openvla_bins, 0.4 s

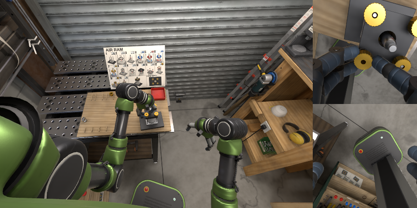R 204 165 698, 0 55 83, 69 60 -40, 109, tips 0 -64 146, 12 62 147, -12 63 147. L -54 56 797, 1 57 82, 95 -26 17, 15, tips 0 17 145, 12 -16 147, -12 -16 147. Base. Camera 859, 0 -56 -83

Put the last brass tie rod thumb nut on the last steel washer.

128 128 128 128 128 128 222 128 128 128 128 128 128 128 128 128 128 131 132 128 128 128 1 128 128 128 128 128 128 128 128 128 128 128 128
